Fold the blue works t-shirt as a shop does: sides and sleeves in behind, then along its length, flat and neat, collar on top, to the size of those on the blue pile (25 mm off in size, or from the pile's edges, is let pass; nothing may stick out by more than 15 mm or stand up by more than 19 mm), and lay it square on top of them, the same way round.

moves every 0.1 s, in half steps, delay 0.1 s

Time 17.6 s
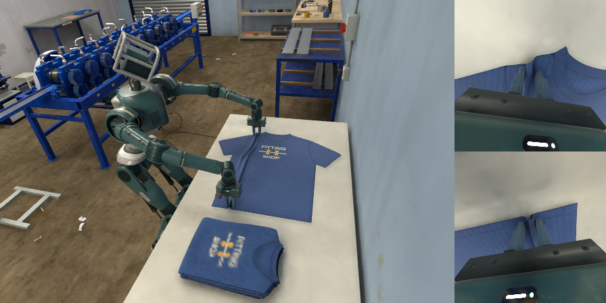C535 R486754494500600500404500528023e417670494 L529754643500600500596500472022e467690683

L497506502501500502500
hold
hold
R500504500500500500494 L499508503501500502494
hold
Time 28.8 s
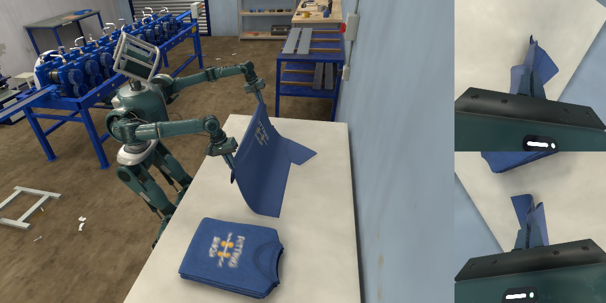C535 R492696492536593490411537526005e398643487 L535696642536593490589463474004e464669696

R461532510498500494500 L462532511498500494500
R460534513498500494500 L461534514497500492500
R459536514498500494500 L459536514498500494500
R457538512498500494500e463530477 L457538512498500494500
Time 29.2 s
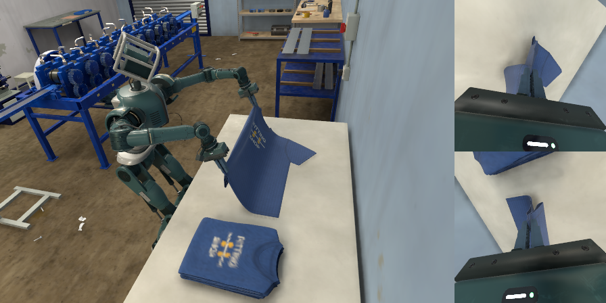C535 R483703495540591488413542525005e389646481 L527703645541591488587458475004e458673706

R459540511498500494500e461530478 L460540513498500494500
R459542511497500492500e464528483 L460542513497500492500
R459542511497500492500e462536483 L460542513497500492500
R459542511498502494500e465538485 L459542514497500492500
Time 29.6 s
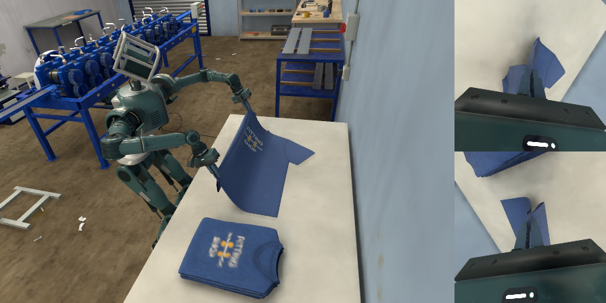C535 R474712497545588487415547524005e380652477 L518712647545588487585453476004e450676714

R459542511498502494500 L460542513497500492500
R460544513497500492500 L460544513497500492500
R462544511497500492500 L462544511500500493500
R462544509497500492500e466536492 L463544510500500493500
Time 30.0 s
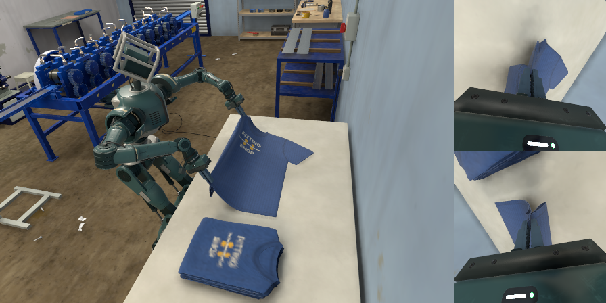C535 R465721500550585485418552524005e372659474 L509721650550585485582448477004e442678721

R462544509497500492500e464536493 L465544512497500492500
R465540509497500492500 L466540511497500492500
R480524506 L478524507
hold
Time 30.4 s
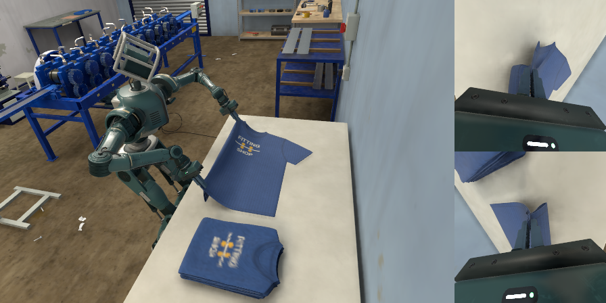C535 R457731502555582484421558523005e365666473 L501731652555582484579443477004e435679726

hold
hold
hold
hold
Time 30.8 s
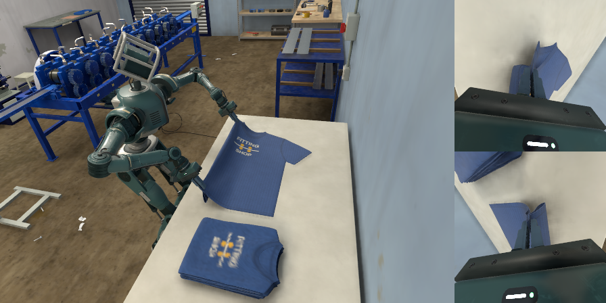C535 R456732503556582484422558523005e365666473 L500732652555582484579443477004e434679726

hold
hold
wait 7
R483518504499500496500 L486518505499500496500
R470536509498500494500 L471536510497500492500
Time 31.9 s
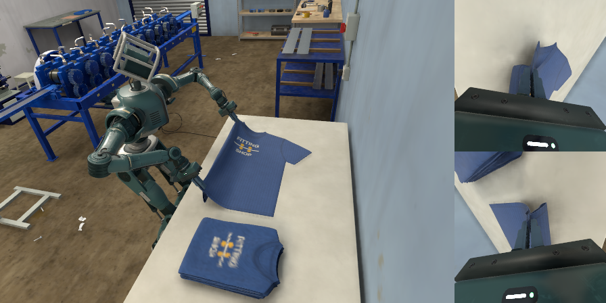C535 R456732503556581484422558522005e365666473 L500732652556582484578442478004e434679726

R465540509498500494500 L465540512497500492500
R467538508 L466538511499500496500
R467538508499500498500e478522500 L468536510501500497500e489500502
R468536510499500498500e481522501 L468536510e487494506
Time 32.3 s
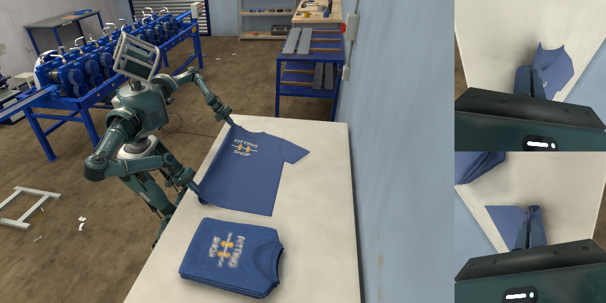C535 R449741505559579483424561522005e360670472 L492741655559579483576439478004e429679729

R470534509 L471532510e487498506
R471532507 L470532509
R474528508 L474530508
R476526507 L476526507
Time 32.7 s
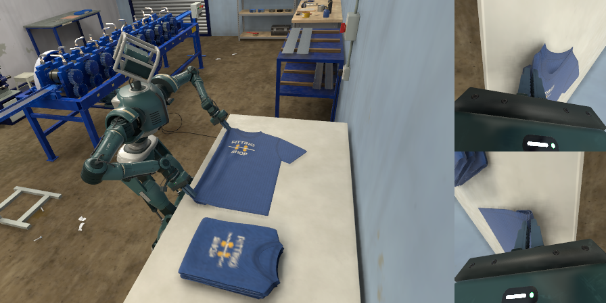C535 R442748507559579483424562522005e356674473 L486748656559579483576438478004e427678730

R477518506 L477518509
R479508505 L480508506
R488502503 L489502502
hold
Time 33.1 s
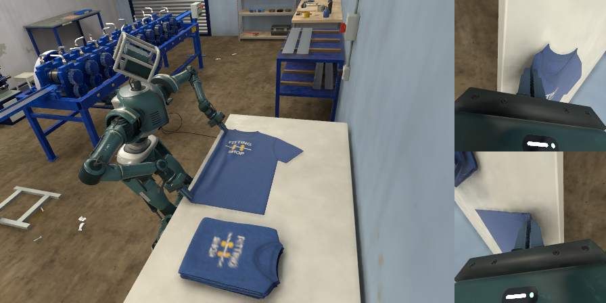C535 R437751508559579483424562522005e354675473 L481751658559579483576438478004e425678731

hold
hold
R503496498500500500508 L504496499500500500510
R508494497500500500523 L509494499500500500524
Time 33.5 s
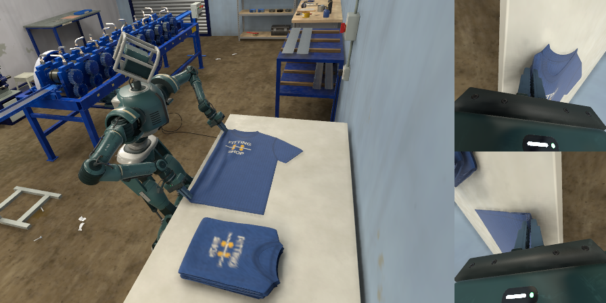C535 R437751508559579483424562522005e354675473 L481751658559579483576439478004e425678731

R509492496 L511492498
R511492498 L509492496
R506494498
L501498502
